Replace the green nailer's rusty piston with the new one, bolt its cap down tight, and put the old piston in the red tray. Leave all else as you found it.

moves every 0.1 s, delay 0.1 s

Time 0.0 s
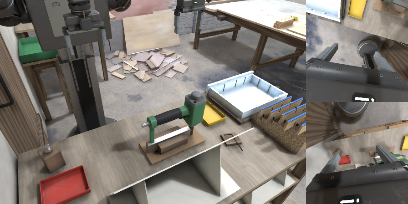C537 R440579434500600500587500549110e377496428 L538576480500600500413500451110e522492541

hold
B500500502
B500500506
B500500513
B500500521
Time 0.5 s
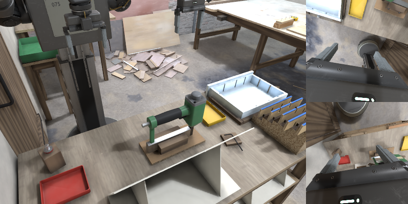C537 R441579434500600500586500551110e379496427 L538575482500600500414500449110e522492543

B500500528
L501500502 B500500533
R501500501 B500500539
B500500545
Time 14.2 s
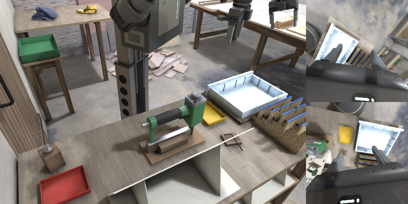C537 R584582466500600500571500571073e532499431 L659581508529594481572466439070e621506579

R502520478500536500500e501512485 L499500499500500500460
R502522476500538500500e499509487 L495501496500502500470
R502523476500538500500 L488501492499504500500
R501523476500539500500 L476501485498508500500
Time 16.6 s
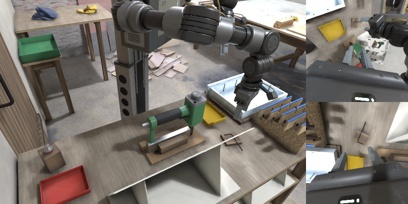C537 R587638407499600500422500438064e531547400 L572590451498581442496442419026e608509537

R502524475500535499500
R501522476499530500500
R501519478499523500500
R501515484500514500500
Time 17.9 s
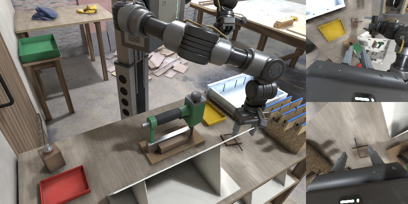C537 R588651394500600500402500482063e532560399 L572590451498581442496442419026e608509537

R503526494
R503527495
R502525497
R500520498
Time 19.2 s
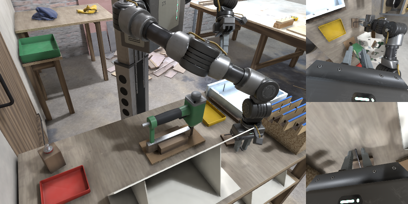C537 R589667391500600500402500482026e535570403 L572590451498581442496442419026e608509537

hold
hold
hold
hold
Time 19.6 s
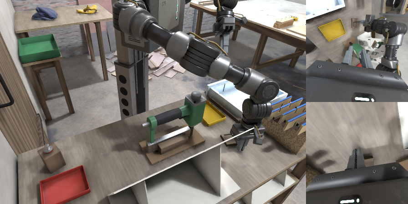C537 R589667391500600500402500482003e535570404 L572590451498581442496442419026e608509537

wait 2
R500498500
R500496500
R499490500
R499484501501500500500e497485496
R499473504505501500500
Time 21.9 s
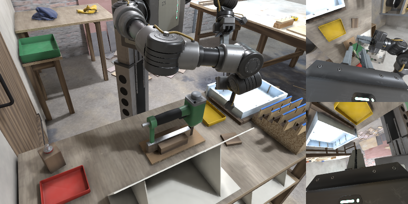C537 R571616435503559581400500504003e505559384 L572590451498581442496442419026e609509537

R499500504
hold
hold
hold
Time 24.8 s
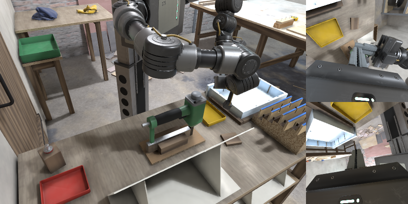C537 R571616436504558581400500505003e504560384 L571609437498582442496442419004e607525522

hold
hold
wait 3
R500498498
R500496495
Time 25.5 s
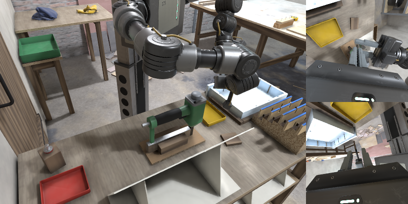C537 R571616436503558581400500505028e504560384 L571609437498581442496442419004e607525522

R500492490499500499500
R500487485498499498500 L500499501
R501483480493496496500 L503498504502500500500
R502481478488493494500 L508495510505500500500
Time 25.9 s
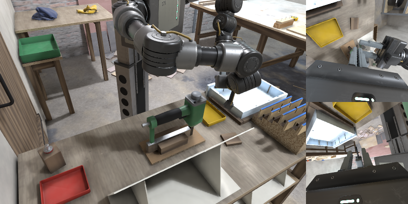C537 R571612431504560580400502504028e505554384 L571609437498582442496442419004e607525522

R503481479481489491500 L517492520509499500500
R505480481475485488500e509451512 L526489531514499500500
R505480483471481487500e509443517 L532486540518498500500
R504480482469478488500e509443521 L538482547521498500500
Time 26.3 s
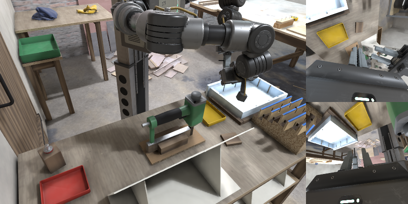C537 R572605422502579561402514485028e508535389 L579606446498589455497455411004e609518529

R504480481469477490500 L540480550522498500500
R505478481470477492500 L541479550523498500500
R506478482472478495500 L538480546521497500500e491475514
R505480484476481497500e510461528 L534482542518498499500
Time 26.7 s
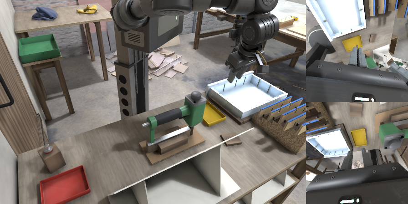C537 R574596415500597523415512449028e512517398 L595598466499598483500483402004e608508537

R503484488482486498500e506468524 L526486533514499499500
R502488492489491499500e503478517 L519491523509499499500
R501494496494495500500e503490509 L510495512505499500500
R501498497 L505498504
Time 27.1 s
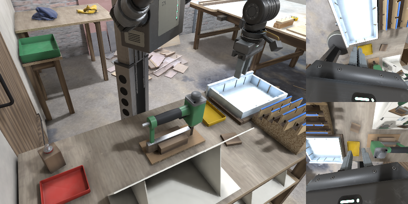C537 R575590410500600501426501433028e514507406 L605593478500600499502499400004e606503540

L502500501
hold
hold
hold
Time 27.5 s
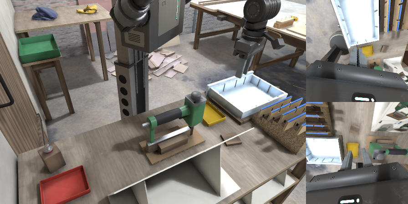C537 R576590409500600500426500432028e514507406 L605593478500600500502500400004e606503540

hold
B500500497
R500500500 B500500489
B500500476
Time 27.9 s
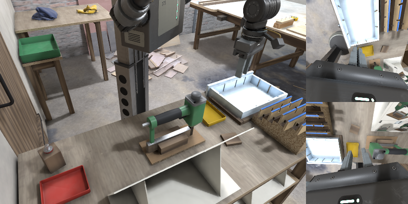C537 R575590409500600500426500433028e513507405 L605593478500600500502500400004e606503538

L498499499 B500500463
R497500498 L497499498 B500500452
B500500442
B500500434
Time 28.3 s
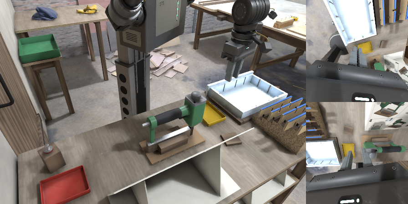C537 R559590400500600500419500442028e495507404 L597593465499600500490500401004e605503523

L499500499 B500500428
R499499500 B500500425
R499499501500501500500 B500500422
B500500423
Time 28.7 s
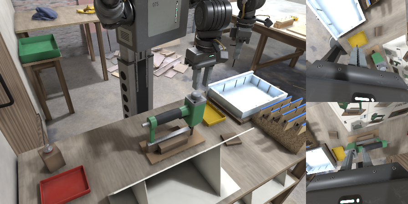C537 R528590389500600500408500461028e465507406 L579593443499600500469500405004e599503498

B500500426
B500500429
B500500437
B500500445
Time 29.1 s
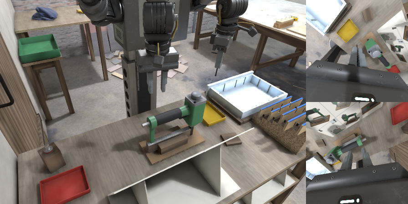C537 R494590385500600500401500483028e438507415 L556593427500600500449500414004e588503476

B500500455
R502500500 L502500501 B500500467
B500500479
B500500491
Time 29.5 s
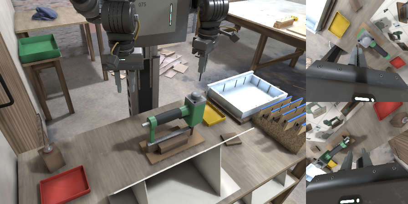C537 R476590385500600500400500495028e425507421 L542593420500600500439500421004e581503466

R503499501500499500500 L503500501
hold
R501500500
hold
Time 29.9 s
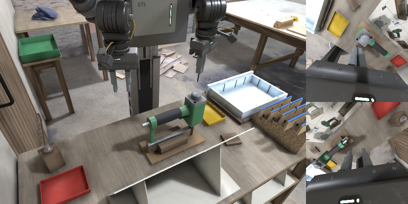C537 R475590386500600500400500495028e425507422 L542593420499600500438500422004e581503466

hold
hold
hold
L500502500
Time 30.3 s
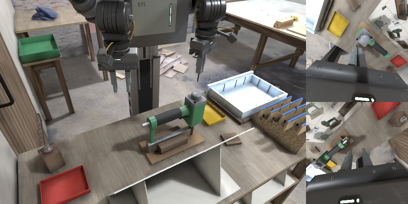C537 R475590385500600500400500495028e425507421 L542593419500600500438500422004e581503466

L499505500
L498506500
L498506500
L499506500
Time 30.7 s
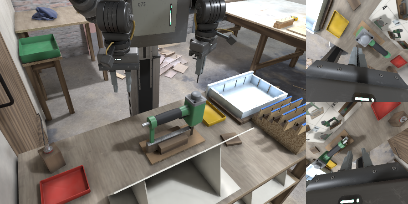C537 R475590385500600500400500495028e425507421 L541595419500600500438500422004e581504465

L499505500
L499503500
hold
hold
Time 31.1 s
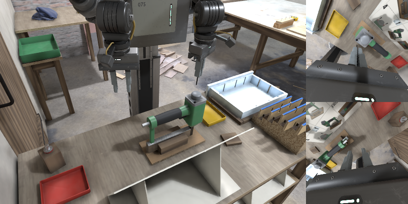C537 R475590385500600500400500495028e425507421 L541596419500600500438500422004e581505465

hold
L502504500
L503508499
L504511498
L504510498
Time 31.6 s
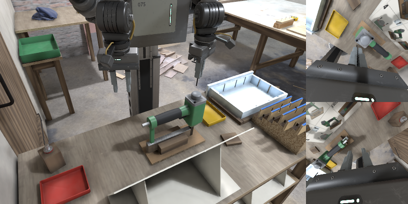C537 R475590386500600500400500495028e425507421 L542599419500600500438500422004e582507464

L503507499
hold
hold
hold
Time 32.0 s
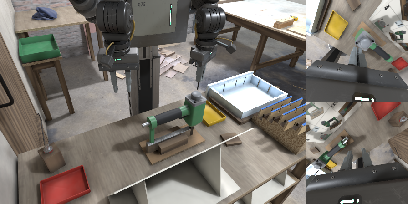C537 R475590385500600500400500495028e425507421 L543601419500600500438500422004e582508463

hold
L501502501500483499500
L501505502500466499500
L501506502500457500500
L501506502500460500500
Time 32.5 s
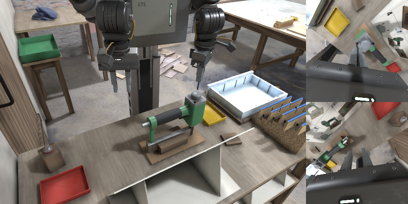C537 R475590385500600500400500495028e425507421 L543602419500600500464500407004e584511462

L501505501500474500500
L500503501
L499502500
L499502500
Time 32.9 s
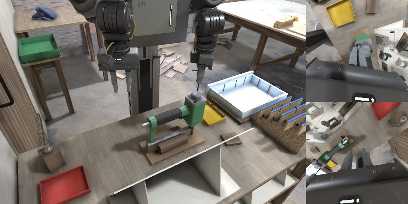C537 R475590385500600500400500495028e425507421 L543604419500600500494500400004e585513461

hold
hold
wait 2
L500500499
L499501498
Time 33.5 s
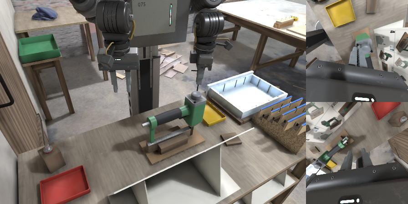C537 R475590385500600500400500495028e425507421 L543604419500600500493500400004e585513461

L498501498
L498501498
L499502499
L500503500
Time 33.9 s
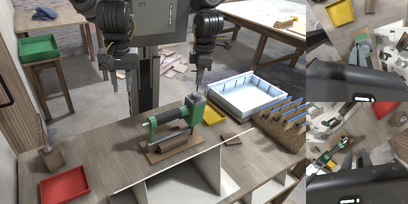C537 R475590386500600500400500495028e425507421 L542604419500600500494500400004e584514460

hold
hold
L500502500
L501501500
hold
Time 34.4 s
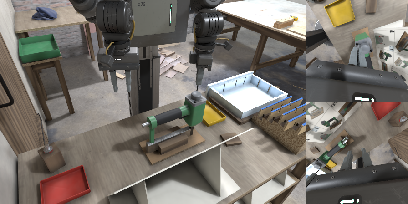C537 R475590386500600500400500495028e425507421 L542604419500600500493500400004e584514460

L502501500
L502501500
hold
L501502500
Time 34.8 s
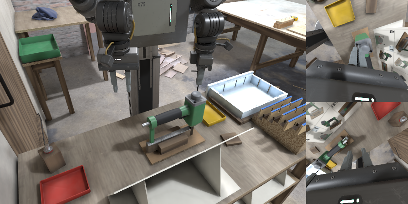C537 R475590386500600500400500495028e425507421 L543605419500600500493500400004e585514460

L500503500
hold
hold
L500501500500475500500
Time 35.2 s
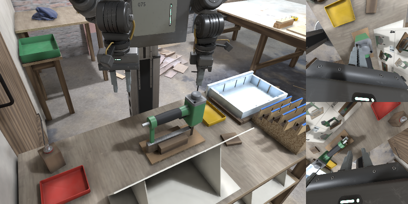C537 R475590385500600500400500495028e425507421 L543605419500600500493500400004e585514460

L499501500500451500500
L499501501500438500500
L499501501500437500500e504507498
L499501500500437500500e501501500
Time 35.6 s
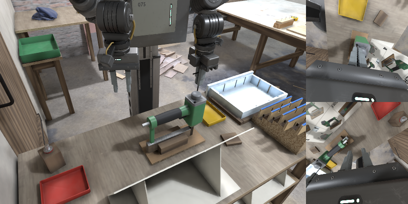C537 R475590385500600500400500495028e425507421 L543605419500600500563500423004e586518459

L499501500500437500500e500500500
L499501500500437500500e500499500
L499501500500437500500
L499501499500437500500e500500500
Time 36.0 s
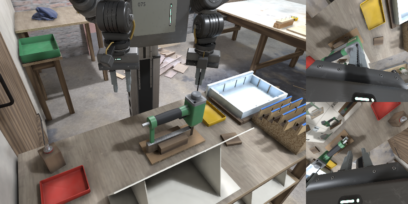C537 R475590386500600500400500495028e425507421 L542605419500600500600500500004e586518459

L499501499500438500500
L499501499499438500500e500499501
L499501499499437500500e500500500
L499501499500437500500e499497501
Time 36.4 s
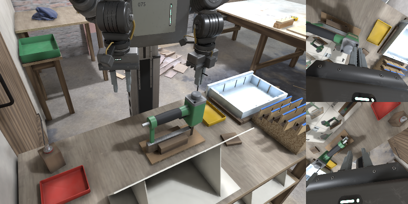C537 R475590386500600500400500495028e425507421 L542605419500600500565500576004e586518459

L499501499500437500500e500501499
L499500499500437500500e500501500
L499500499500438500500e501501500
L499500499500438500500e500500500
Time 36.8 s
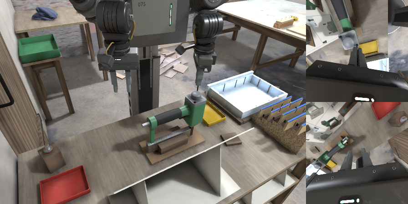C537 R475590385500600500400500495028e425507421 L542605419500600500483500599004e586518459

L499500499499437500500e500499500
L500500500499437500500e502502500
L500500500499440501500e502499501
L500500500500450501500
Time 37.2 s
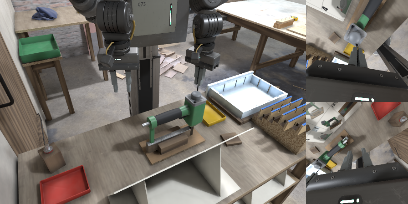C537 R475590385500600500400500495028e425507421 L542605419501600499414501551004e586518459

L500500500500462501500
L499497500500479500500
L499495500500496500500
L499494500500524500500e496490504
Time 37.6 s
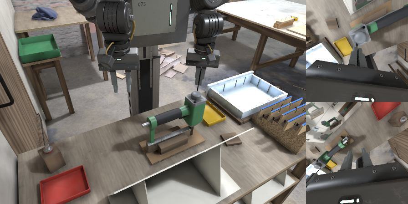C537 R475590385500600500400500495028e425507421 L542604418501600500402501519004e586518458

L499496500500548501500e496486506
L500499501500561500500
L501499501500563500500
L501500501500563500500
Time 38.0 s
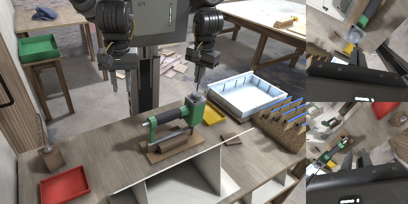C537 R475590386500600500400500495028e425507421 L542603419500600500442500581004e584513460

L500500500500562500500
L500500501500564500500
L499499501500564500500
L500499501500563500500e491488506
